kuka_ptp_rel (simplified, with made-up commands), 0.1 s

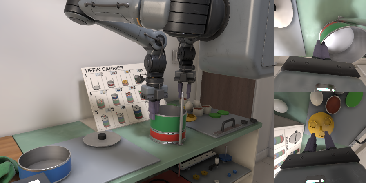R joints 93 43 -104 114 -78 -3 40, 426 -204 122, 0 0 -100, -87 -50 0, 30. L joints 98 23 -114 128 -68 -7 4, 313 92 103, 0 0 -100, -15 -99 0, 4. Torso joints 483. Base. Camera -370 693 414, 78 -59 -23, -60 -80 1

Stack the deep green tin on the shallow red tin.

L: PTP_REL {A1 -0.18, A2 -0.16, A3 -0.07, A4 -0.31, A5 0.09, A6 -0.12, A7 -0.15}
L: GRIP(0.0)
